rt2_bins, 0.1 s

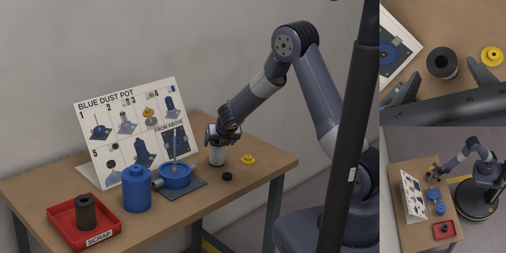R 589 163 100, 63 -11 -77, -17 -99 0, 84. Camera -720 712 866, 85 -28 -45, -31 -95 2

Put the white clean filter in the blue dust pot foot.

0 132 127 122 128 128 128 60
